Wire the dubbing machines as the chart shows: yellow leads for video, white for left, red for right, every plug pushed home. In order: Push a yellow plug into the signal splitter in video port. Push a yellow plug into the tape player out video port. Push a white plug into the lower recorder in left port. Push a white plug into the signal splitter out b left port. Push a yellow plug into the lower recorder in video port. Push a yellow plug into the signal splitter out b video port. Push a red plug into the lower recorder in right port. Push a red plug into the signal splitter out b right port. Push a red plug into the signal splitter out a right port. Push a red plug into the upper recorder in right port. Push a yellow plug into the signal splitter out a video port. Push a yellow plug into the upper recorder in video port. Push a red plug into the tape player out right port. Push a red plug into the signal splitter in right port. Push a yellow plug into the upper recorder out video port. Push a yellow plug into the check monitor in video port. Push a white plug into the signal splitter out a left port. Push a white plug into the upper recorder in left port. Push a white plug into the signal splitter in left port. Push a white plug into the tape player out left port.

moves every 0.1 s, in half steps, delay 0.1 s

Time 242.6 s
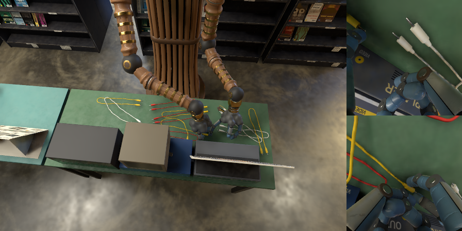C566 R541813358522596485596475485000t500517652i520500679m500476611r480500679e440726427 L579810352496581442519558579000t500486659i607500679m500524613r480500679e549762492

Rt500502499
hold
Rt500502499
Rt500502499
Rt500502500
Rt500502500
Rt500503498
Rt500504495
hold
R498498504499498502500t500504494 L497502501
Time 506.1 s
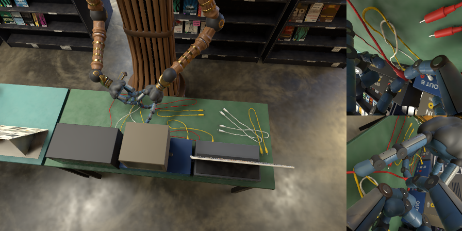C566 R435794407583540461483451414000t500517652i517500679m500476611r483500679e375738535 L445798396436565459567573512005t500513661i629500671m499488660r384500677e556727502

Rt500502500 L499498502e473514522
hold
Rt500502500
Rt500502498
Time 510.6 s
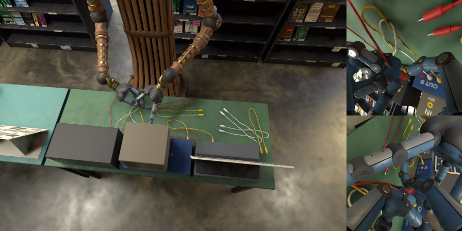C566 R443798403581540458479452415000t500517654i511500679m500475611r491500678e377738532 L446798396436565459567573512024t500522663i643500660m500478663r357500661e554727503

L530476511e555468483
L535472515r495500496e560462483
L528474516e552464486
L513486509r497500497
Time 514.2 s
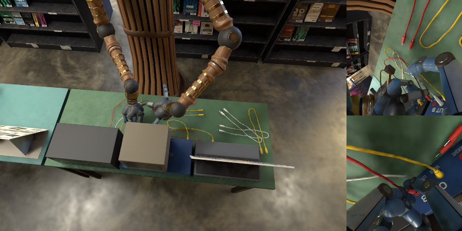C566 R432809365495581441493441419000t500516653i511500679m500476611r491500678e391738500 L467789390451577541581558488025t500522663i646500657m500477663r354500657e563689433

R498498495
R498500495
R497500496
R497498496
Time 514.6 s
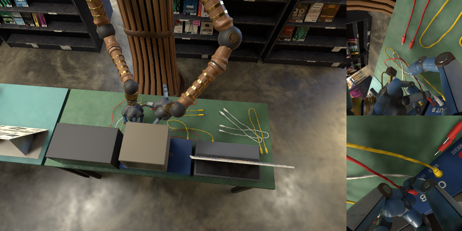C566 R432809363495581441493441420000t500517653i511500679m500476611r491500678e392738499 L467789391451577541581558488025t500522663i646500657m500477663r354500657e563689433

R499498497
R499498497
hold
hold
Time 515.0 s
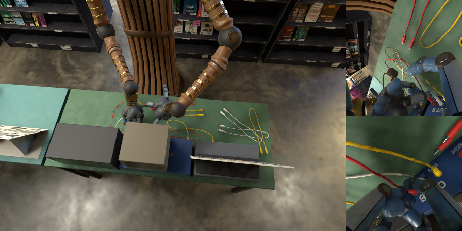C566 R432809362495581441493441419000t500516654i511499679m500476611r491499678e392737498 L467789391451577541581558488025t500522663i646500657m500477663r354500657e563689433

hold
R497498496
R496498494
R497496492
R498496490
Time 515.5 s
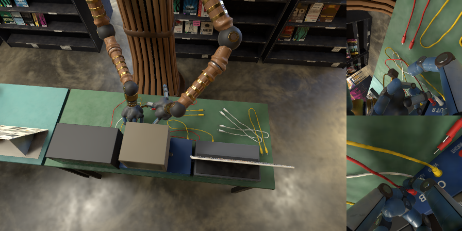C566 R432809362495581442493441419000t500516653i511498679m500476611r491498678e392737497 L467789391451577541581558488025t500522663i646500657m500477663r354500657e563689433

R497496487
R496496489
R496494487
R496494487t500502499i491506495r506507496
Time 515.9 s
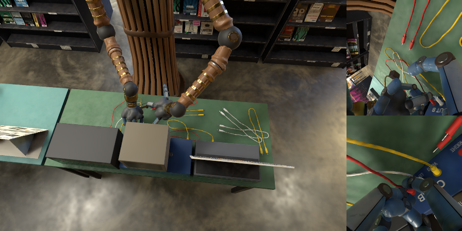C566 R432809360495581442493442419000t500517653i511496678m500476611r491496678e393737496 L467789391451577541581558488025t500522663i646500657m500477663r354500657e563689433

R494494486i487511492r509511494
R495496484t500502499i484511490r512511492
R496496482t500502500i484511490r515511490
R496492482t500503498i485511490r515511490
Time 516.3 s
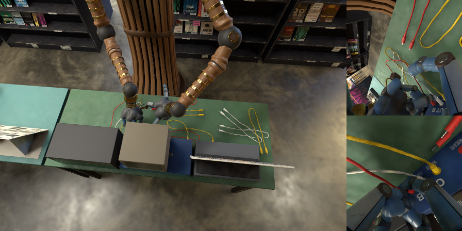C566 R432809359495581442493442419000t500516655i510499678m500476611r490498678e393737494 L467789391451577541581558488025t500522663i646500657m500477663r354500657e563689433

Rt500504495i485511490r514511491
hold
hold
R496492491
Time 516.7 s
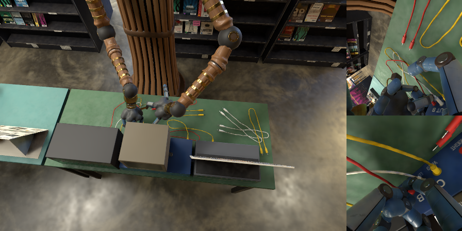C566 R432809359495582442493442419000t500517653i510499677m500476611r490499677e393737494 L467789391451577541581558488025t500522663i646500657m500477663r354500657e563689433

R499496497
R500496504
R500496509
R499498511
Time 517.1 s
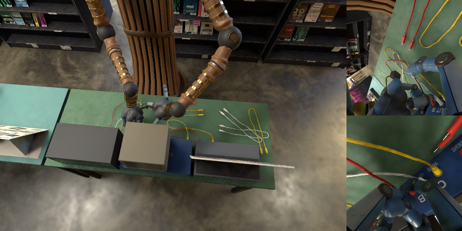C566 R432810360495581442492442419000t500517653i510504677m500476611r490504677e393737495 L467789390451577541581558488025t500522663i646500657m500477663r354500657e563689433

R500498509
R501496507
Rt500502499i493488497r507488497
Rt500502500i489488496r510488496
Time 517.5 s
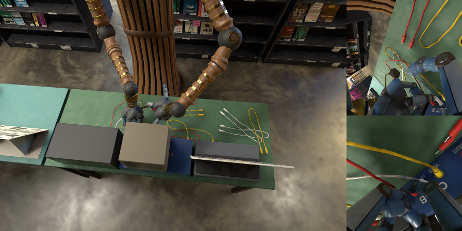C566 R432810361495581442492441419000t500517653i510508677m500476611r490508677e392737497 L467789390451577541581558488025t500522663i646500657m500477663r354500657e563689433

Rt500502500i489488495r510488496
Ri492491495r507491496
Rt500504495i507497501r493497501
Ri507503501r493503501
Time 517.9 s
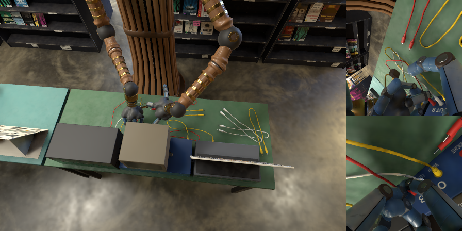C566 R432810361495581441492441420000t500515656i506494676m500476611r493493677e392737497 L467789390451577541581558488025t500522663i646500657m500477663r354500657e563689433

Rt500504494i507506501r493506501
Ri508505502r494505501
hold
hold
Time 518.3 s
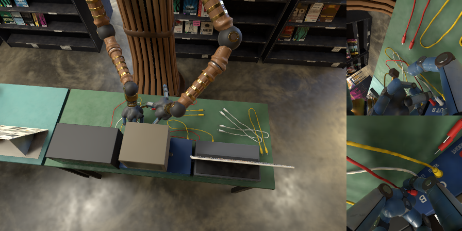C566 R432810362495581441493441419000t500517652i513498677m500476611r485499678e392737497 L467789391451577541581558488025t500522663i646500657m500477663r354500657e563689433

Rt500502498
hold
Rt500502499
hold
Rt500502500
Rt500502500
Rt500502500
R499484511t500503498
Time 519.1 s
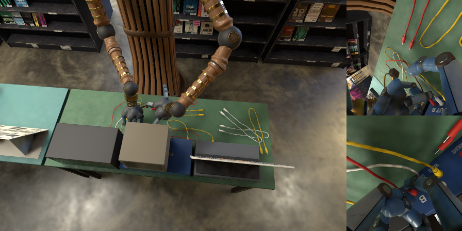C566 R432810362495581441493441419000t500516656i514498677m500476611r483500678e392737497 L467789391451577541581558488025t500522663i646500657m500477663r354500657e563689433

R500460527500498496500t500504495
R496448549499494488500i502501501 L501498507499500497500e500492491
R486446569498490481500t500504494 L505500512496498491500
R479448583498488477500 L510502516494498486500
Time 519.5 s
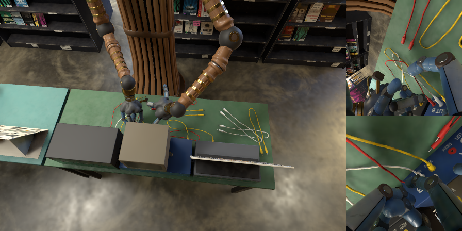C566 R432801369502581441492441419000t500516654i517500678m500476611r483500678e390739504 L468790391452578541582556488025t500522663i646500657m500477663r354500657e564689432

R474450588499486475500 L513504518493498483500
R473460585500486473500 L517508515491496482500
R474470579499486470500t500502498 L519510512490496479500
R475476568499484470500e468490573 L519514512490496479500
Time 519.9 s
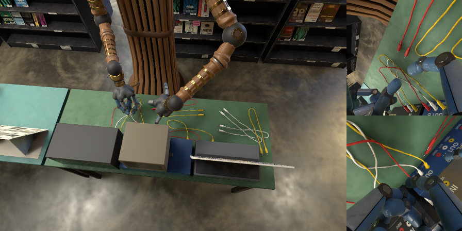C566 R428791388523578442489443419000t500517652i517500678m500476611r483500678e382739526 L472792394462586535589544487025t500522663i646500657m499477663r354500657e567684432

R475478559499484470500t500502499 L516514508490496479500
R475480555497484470500 L516516508491498478500
R470482555497484470500t500502500 L515516505491498478500e487480476
R470484555498482468500t500502500 L513518504490496479500
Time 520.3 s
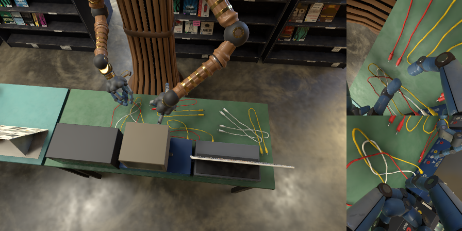C566 R423786400546570445486445418000t500517653i517500679m500476611r483500678e376737541 L476796395476593528595528487025t500522663i646500657m500477663r354500657e568680429

R472484551500482469500t500502500 L513520504490496479500
R473488549500484469500t500503498 L514522503492496480500
R473490545497484470500t500504495 L514526503492496480500
R471494539499484470500 L513524502491498482500e476496481
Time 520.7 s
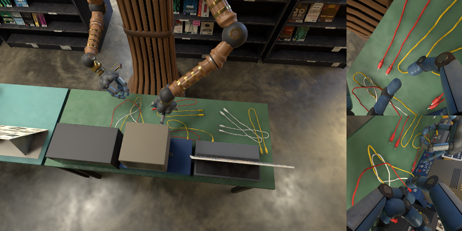C566 R418782411567557452484448416000t500515656i517500679m500476611r483500678e373735549 L480801395489597521598513489025t500522663i646500657m500477663r354500657e565677425

R472496533500486473500t500504494 L511520501494498486500
R477498524498488477500 L509516500495498488500
R482500518498490481500 L508514502495498488500
R489500513499494488500 L504508502
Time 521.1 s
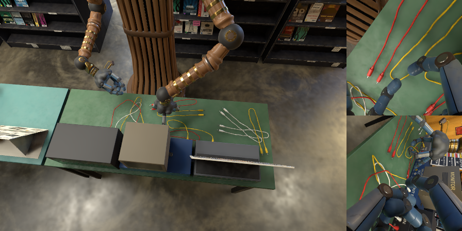C566 R414781418580543459483450415000t500517652i517500679m500476611r483500678e372734549 L483806395499599516600502490025t500522663i646500657m500477663r354500657e561677423

R496500507500496496500t500502498
Rt500502499
L501498503
Rt500502499
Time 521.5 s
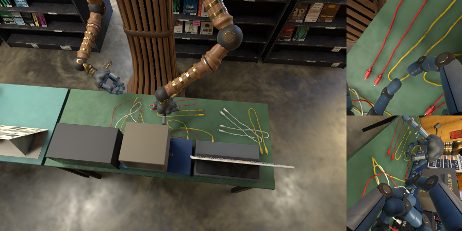C566 R413781419583540461483451415000t500517653i517500679m500476611r483500678e372735548 L483807395501599515600500490025t500522663i646500657m500477663r354500657e560677422

Rt500502499
Rt500502500 L499502502
Rt500502500 L498518499
Rt500503498 L499534497
Rt500504495 L501536498
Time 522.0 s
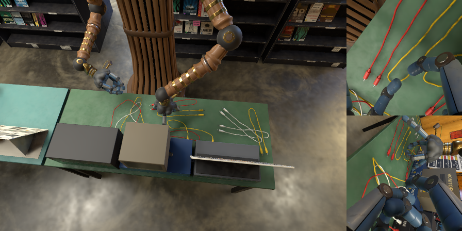C566 R413781419583540461483451414000t500515656i517500679m500476611r483500678e372735548 L483808395501599516600500490025t500522663i646500657m500477663r354500657e559679422

L496528504498500499500
Rt500504494 L486514515e485508495
L479502525
L474498534r501500501
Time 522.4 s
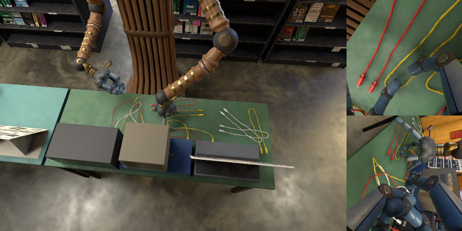C566 R413781419583540461483451414000t500517653i517500679m500476611r483500678e372735548 L482815395502599515600500490025t500522663i646500657m500477663r353500656e556682422

L471498539
Rt500502498 L471500544
Rt500502499 L473500545
L475498546
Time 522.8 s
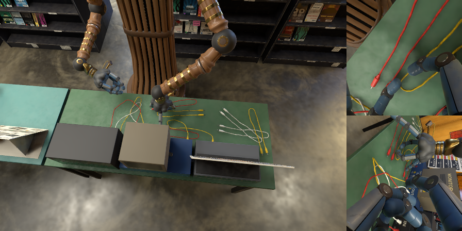C566 R413781419583540461483451414000t500517652i517500679m500476611r483500678e372735548 L476815403502599515600500490025t500522663i646500657m500477663r354500657e554684423

Rt500502499 L477498547
Rt500502499 L479500547
Rt500502500 L481500547e493508501
Rt500502500 L482500545
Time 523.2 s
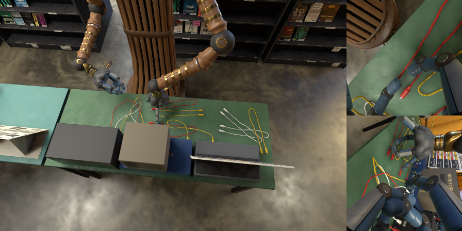C566 R413781419583540461483451414000t500517654i517500679m500475611r483500678e372735548 L471815413502599515600500490025t500522663i646500657m500477663r353500657e554687424

L487496536
Rt500504495 L496478516
L506462492
Rt500504494 L517458462
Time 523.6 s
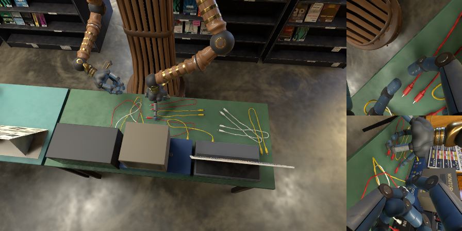C566 R413781419583540461483451414000t500515656i517500679m500476611r483500678e372735548 L468813420502599515600499490025t500522663i646500657m500477663r354500657e554687424

L522464437
L525478419
L521490417e491478482
L513496451
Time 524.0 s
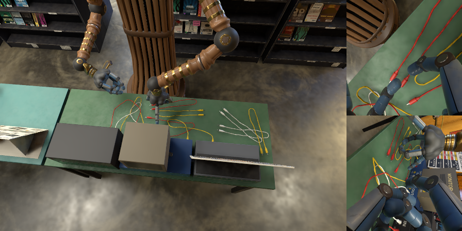C566 R413781419583540461483451414000t500517652i517500679m500476611r483500678e372735548 L473806407502599515600500490025t500522663i646500657m499477663r354500657e557681422

Rt500502498
Rt500502499
hold
Rt500502500 L499498502
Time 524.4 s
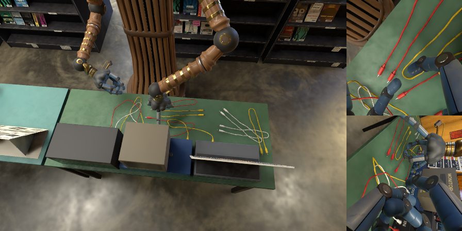C566 R413781419583540461483451414000t500517653i517500679m500476611r483500678e372735548 L475805401502599515600500490025t500522663i646500657m500477663r354500657e556679420

Rt500502500
Rt500502500 L504506478
Rt500503498 L513516446
Rt500504495 L514524440
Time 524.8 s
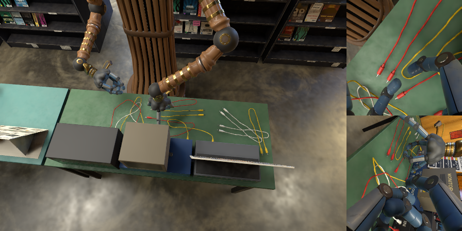C566 R413781419583540461483451414000t500515656i517500679m500476611r483500678e372735548 L475806398502599515600500490025t500522663i646500657m500477663r354500657e555679420

L510526458
Rt500504494 L506528479
L502528492e481514497
L497520510
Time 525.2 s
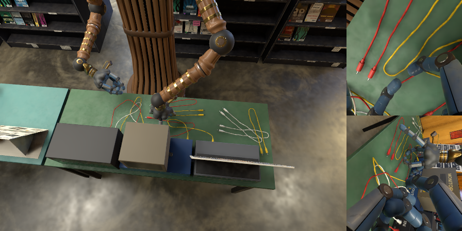C566 R413781419583540461483451414000t500517653i517500679m500476611r483500678e372735548 L478812388502599516600500490025t500522663i646500657m499477663r354500657e551682419

L495508524
Rt500502498 L495502538
Rt500502499 L494500548
L491498554r502500502
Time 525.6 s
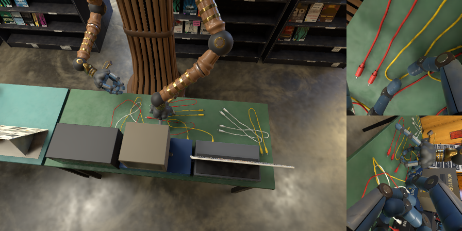C566 R413781419583540461483451414000t500517652i517500679m500476611r483500678e372735548 L477815392502599515600500490025t500522663i646500657m500477663r353500656e551684420

Rt500502499 L491498554e506502505
Rt500502499 L491498549r502500502
Rt500502500 L492500543
Rt500502500 L496488527
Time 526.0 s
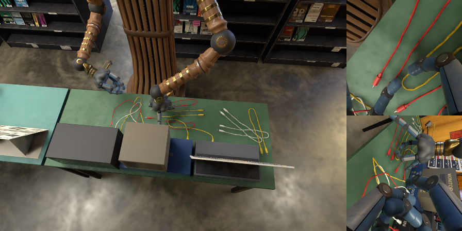C566 R413781419583540461483451414000t500517654i517500679m500475611r483500678e372735548 L475815404502599514600500490025t500522663i646500657m500477663r354500657e554684422

Rt500502498 L501468507r500499500
Rt500504495 L502448496r501500500
Rt500504494 L500434500
Rt500504495 L499446502r500500499
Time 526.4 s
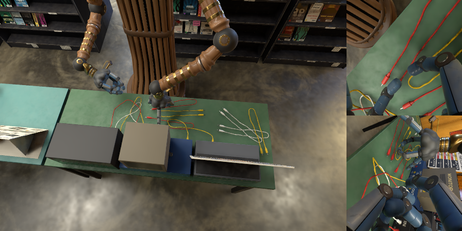C566 R413781419583540461483451414000t500516655i517500679m500476611r483500678e372735548 L475809406502599515600500490025t500522663i646500657m500477663r354500658e557682422

Rt500503496 L501476503r499500499e500484491
hold
L499500502
hold
